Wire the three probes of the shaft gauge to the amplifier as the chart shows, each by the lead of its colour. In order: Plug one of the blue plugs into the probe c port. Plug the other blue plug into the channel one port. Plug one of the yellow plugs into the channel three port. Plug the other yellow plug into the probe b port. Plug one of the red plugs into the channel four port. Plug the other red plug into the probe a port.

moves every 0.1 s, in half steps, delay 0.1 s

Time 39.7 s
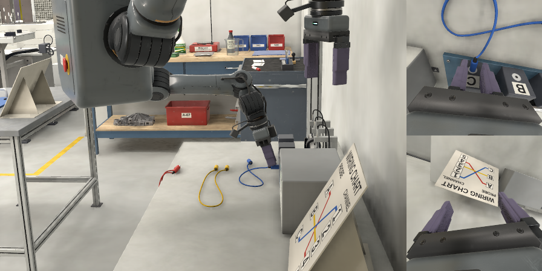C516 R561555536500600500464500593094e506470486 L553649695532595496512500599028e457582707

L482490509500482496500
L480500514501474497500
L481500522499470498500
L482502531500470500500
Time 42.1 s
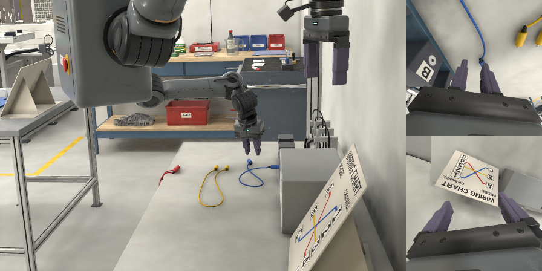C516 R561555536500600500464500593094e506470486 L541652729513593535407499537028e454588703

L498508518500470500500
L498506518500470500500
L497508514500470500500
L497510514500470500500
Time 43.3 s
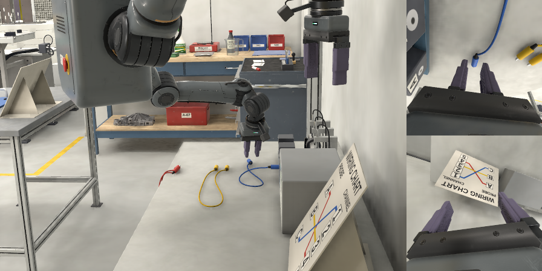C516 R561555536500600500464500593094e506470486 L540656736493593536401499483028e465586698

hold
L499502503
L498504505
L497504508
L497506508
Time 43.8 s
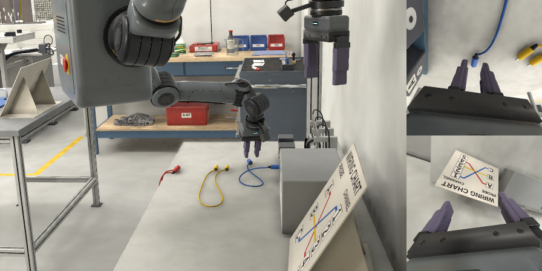C516 R561555536500600500464500593094e506470486 L539657737493593537401499484028e464586698

L498508507
L498508507
L498508507501500497500
L498510505
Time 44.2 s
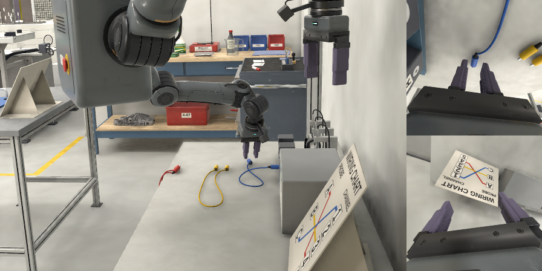C516 R561555536500600500464500593094e506470486 L539658739493593537401499483028e464585699

L497512503
L500510504
L501508504
L501510502
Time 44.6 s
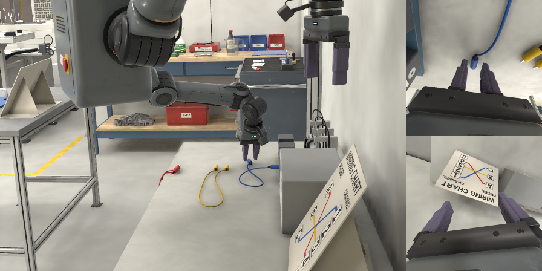C516 R561555536500600500464500593094e506470486 L538661740494593537401500484028e464585699

L498512501
L497512499
L499512498
L500510500
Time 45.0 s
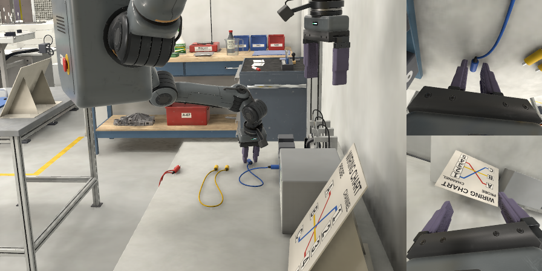C516 R561555536500600500464500593094e506470486 L538663740494593537401500484028e464586699

L500506500
L500504500
L500502500
L500500500
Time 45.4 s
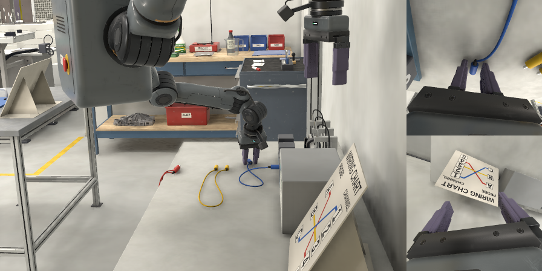C516 R561555536500600500464500593094e506470486 L538664740494593537401500484028e464585699

hold
hold
hold
hold
hold
L500500500500500500472
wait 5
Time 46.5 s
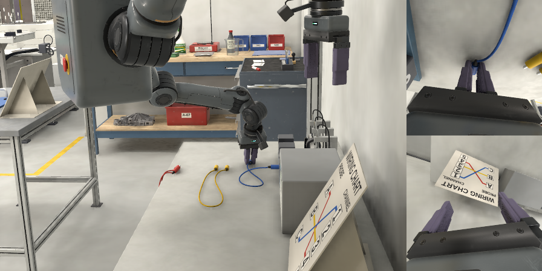C516 R561555536500600500464500593094e506470486 L538664740494593537401500484013e464586699

hold
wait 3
L500486500500504500500
L499472498500506500500
L499464496500508500500
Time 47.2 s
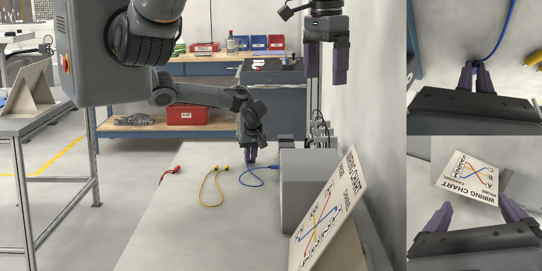C516 R561555536500600500464500593094e506470486 L538661739495593537401500486013e462586700

L500460494498512501500
L498468490499520503500
L496482484501528502500
L495488481500530500500
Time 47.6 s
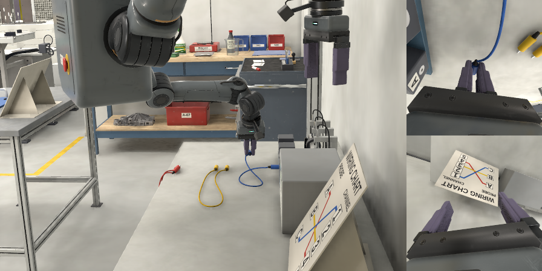C516 R561555536500600500464500593094e506470486 L538654737500593538400500501013e459587701

L495488483500530500500
L495488483500530500500
L494490479500530500500
L493492477500530500500
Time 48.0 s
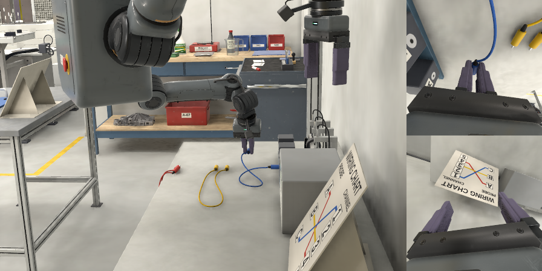C516 R561555536500600500464500593094e506470486 L537652733509593537403500524013e453589703

L492492475498530501500e476496516
L492492475498532501500
L492492475500532500500
L491494471500530500500
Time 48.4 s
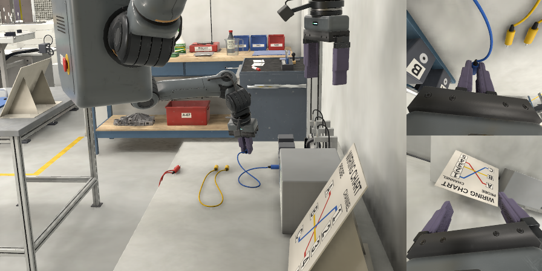C516 R561555536500600500464500593094e506470486 L535650727517593533412500547013e446588706

L492494469500530500500
L494496468500530500500
L493498466498530501500
L493498464498530501500
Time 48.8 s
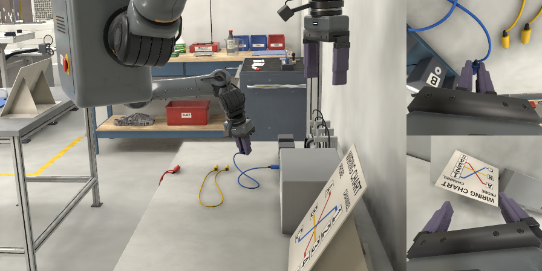C516 R561555536500600500464500593094e506470486 L533649720525593528425500566013e441588708

L494496464500530500500
L494496464500530500500
L494498462500530500500
L494500462500530500500
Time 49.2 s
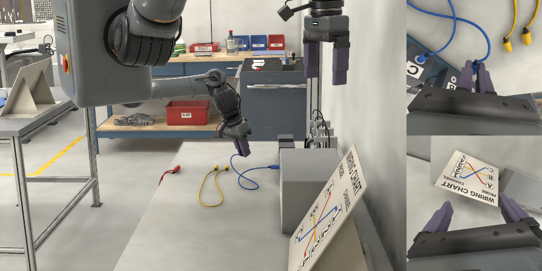C516 R561555536500600500464500593094e506470486 L532648712530593522442499582013e437588709

L495500459498530501500
L497500454498528501500
L499500449500528500500
L501502442499526498500
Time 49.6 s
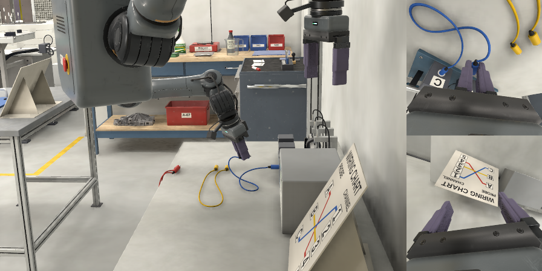C516 R561555536500600500464500593094e506470486 L531648701534593515462499593013e435588709

L501504437499526498500
L502506435500526500500
L505508431500526500500
L507506431500526500500
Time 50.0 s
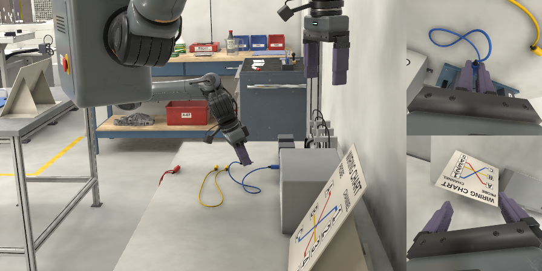C516 R561555536500600500464500593094e506470486 L532650687537593507481500598013e435590707

L507506431498526501500
L508506432498526501500
L509506434500526500500
L511506435500522500500
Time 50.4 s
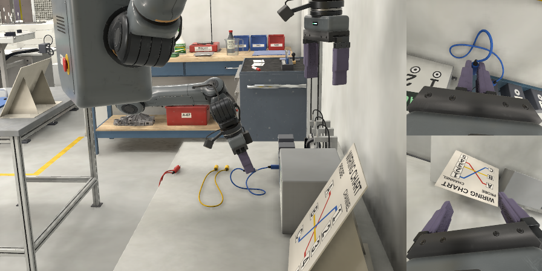C516 R561555536500600500464500593094e506470486 L534651672537593499502500600013e439593703

L514508437500516500500
L517512438500512500500
L520512441
L526508456500504500500
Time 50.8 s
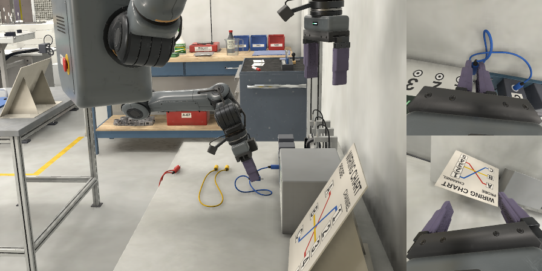C516 R561555536500600500464500593094e506470486 L538653658537593496511500599013e446596697

L528506472
L526504485
L525502492
hold
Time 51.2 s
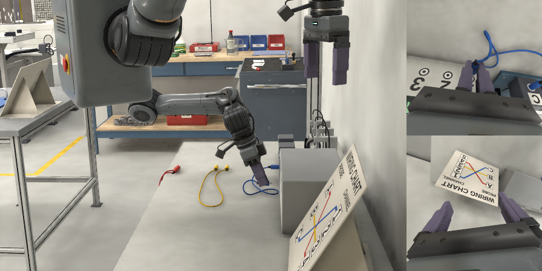C516 R561555536500600500464500593094e506470486 L543654654537593496512500599013e451597693

L504500499
hold
hold
L503500501
L504502500
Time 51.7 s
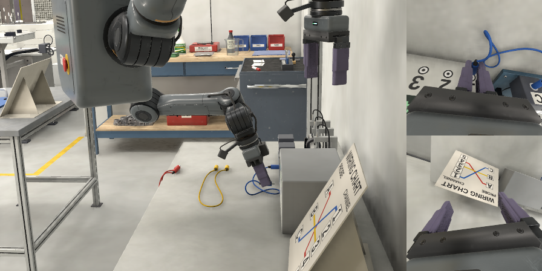C516 R561555536500600500464500593094e506470486 L544654654537593496512500599013e452597693

L508502499
L510500498
L510500498
L508502499
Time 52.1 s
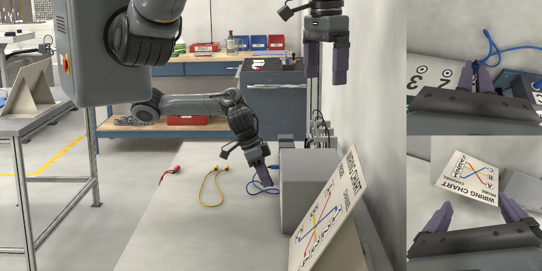C516 R561555536500600500464500593094e506470486 L546655654537593496512500599013e453597692

L506502500
L506502500
hold
hold
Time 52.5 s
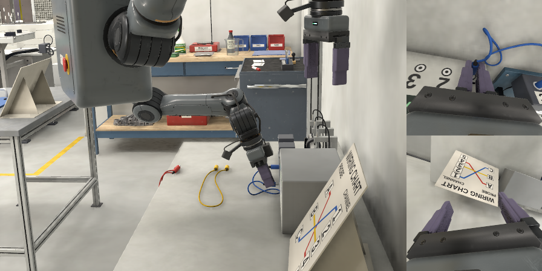C516 R561555536500600500464500593094e506470486 L547655653537593496512500599013e454597692

hold
L500500500
L501498497
hold
L504498499
L504498500
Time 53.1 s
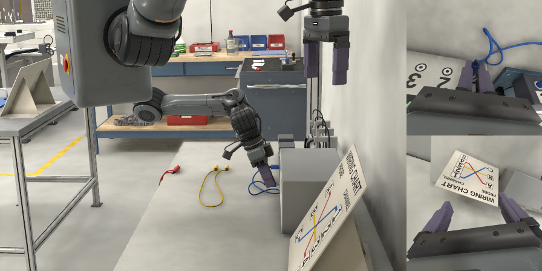C516 R561555536500600500464500593094e506470486 L547655653537593496512500599013e455597692

L504500500
L504500499
L506500498
L506500498
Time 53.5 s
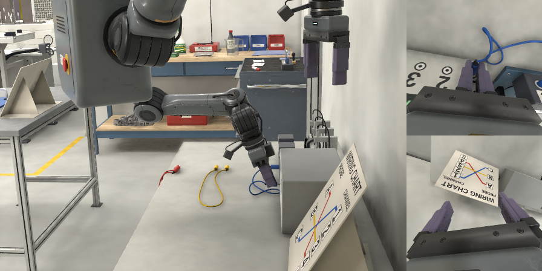C516 R561555536500600500464500593094e506470486 L548655653537593496512500599013e455597691

L506500498
L507500497
L510500498
L510500498
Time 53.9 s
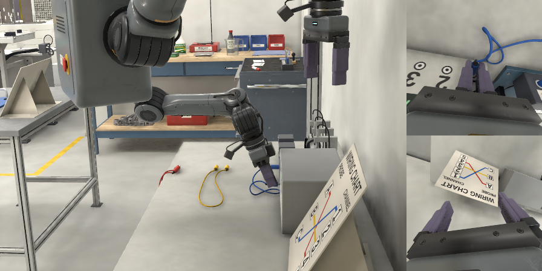C516 R561555537500600500464500593094e506470486 L549655653537593496512500599013e456596691

L510500498
L512500498
L514498497
L516498496
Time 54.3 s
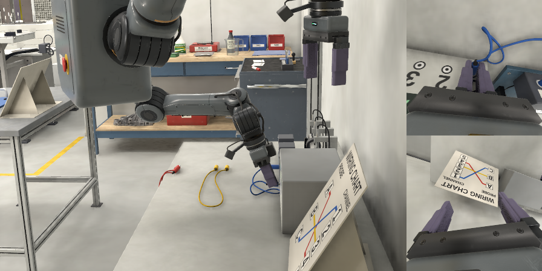C516 R561556537500600500464500593094e506470486 L549655653536593496512500599013e457596690

L516498498
L516498498
L514498499
L514498497
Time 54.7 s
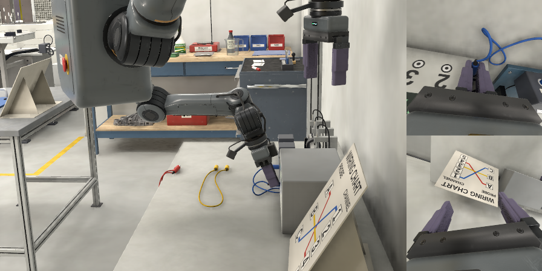C516 R561556536500600500464500593094e506470486 L550655653536593496512500599013e458596690

L516498498
L518498497
L506498498499500498500
hold
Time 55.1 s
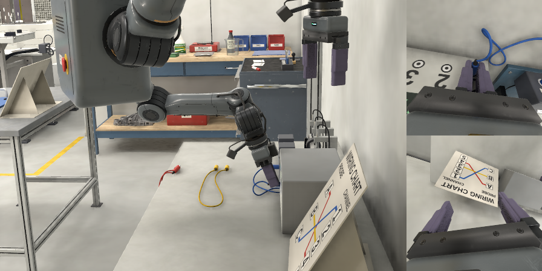C516 R561556537500600500464500593094e506470486 L550655653535593496512500599013e458596690

hold
hold
hold
hold
L500498500500500496500
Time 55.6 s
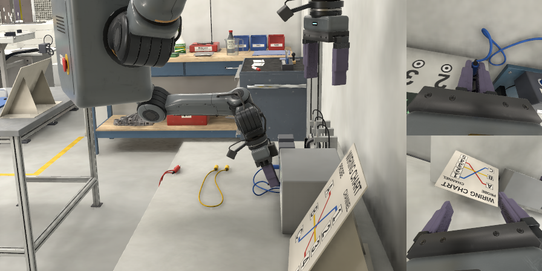C516 R561555536500600500464500593094e506470486 L550655653536593496512500599013e458596690

L496498500
hold
hold
L496498500
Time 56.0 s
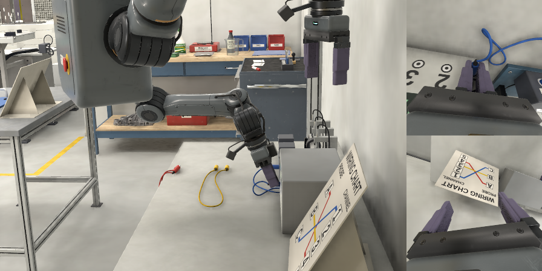C516 R561555536500600500464500593094e506470486 L550655653538593496512499599013e456596691

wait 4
L496498500500500500515
L498498501500500500514
hold
hold
hold
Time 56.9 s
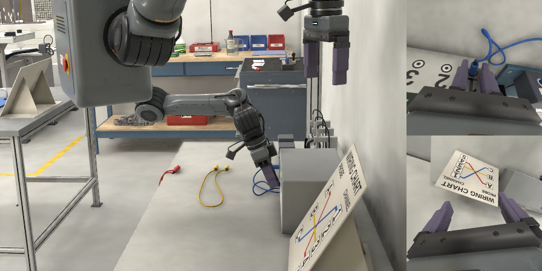C516 R561555536500600500464500593094e506470486 L550655653538593496512499599028e456596691

hold
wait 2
L496486500
L491474499498500501500
L485466499
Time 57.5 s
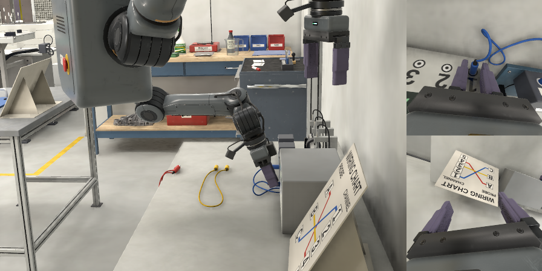C516 R561555536500600500464500593094e506470486 L549652653538593496512500599027e456596691

L477464501500498500500
L473478513501488502500
L472496526499476503500
L471502541500472500500e473500519
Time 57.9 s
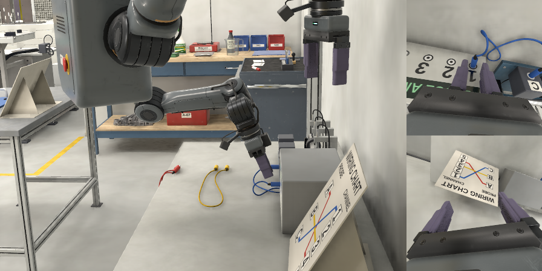C516 R561555536500600500464500593094e506470486 L544647655537593498505500600027e453597692

L469502553500472500500e475482540
L472502567500470500500e478468554
L476502576500470500500e476470548
L477504578500470500500e471480535
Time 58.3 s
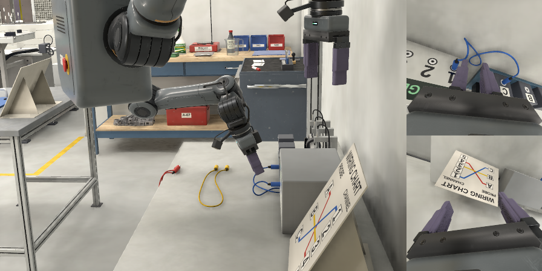C516 R561555536500600500464500593094e506471486 L538647667537593506483500598027e447592702

L477504578500470500500
L477504573500470500500
L479502566501470502500
L478504558501470502500
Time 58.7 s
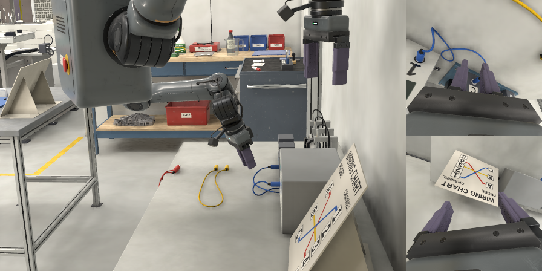C516 R561555536500600500464500593094e506471486 L533648684534593515460500592027e441590706

L479504551500470500500
L478504547500470500500
L481504544500468500500e494488511
L482506541500468500500e499482515
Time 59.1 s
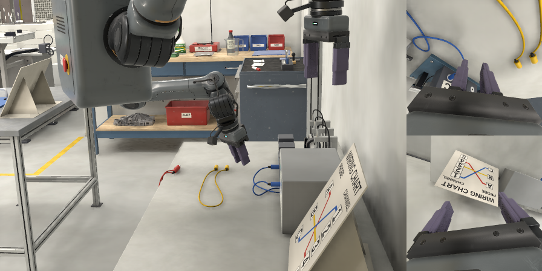C516 R561555536500600500464500593094e506470486 L528649695530593522440500580027e438588709

L482506541500468500500e499486513
L482508541500468500500
L484510541501470502500
L483510539501468502500
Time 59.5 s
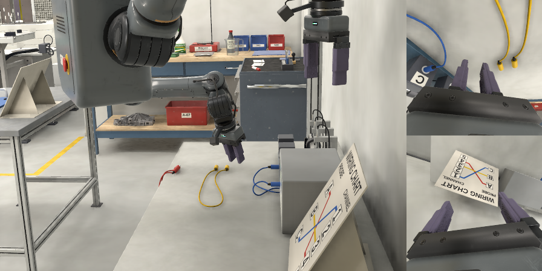C516 R561555536500600500464500593094e506470486 L524650704523593528422500563027e438586710

L484508536500468500500
L486512536500468500500
L485512534500468500500
L488512530500470500500e514488508
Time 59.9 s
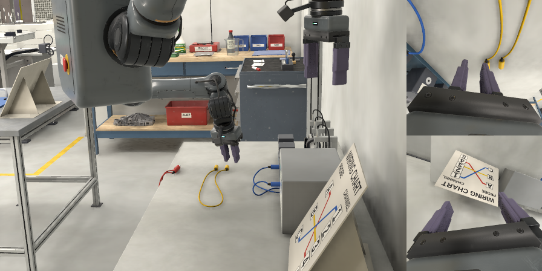C516 R561555536500600500464500593094e506470486 L520653713515593533409500542027e439587709

L487512528501470502500e518474519
L487510528503470501500e517474517
L487512522500474500500e513482510
L491512514500482500500e505498502
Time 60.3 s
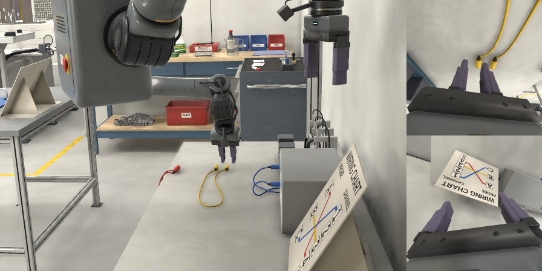C516 R561555536500600500464500593094e507470486 L517655719507593536402500520027e442582713

L495508510499488498500e502508493
L500506504500492500500
hold
hold
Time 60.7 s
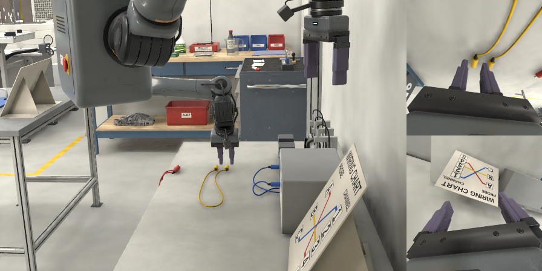C516 R561555536500600500464500593094e506470486 L516657721504593537401500511027e443584712

hold
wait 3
L499502503
L498502505
L497504508
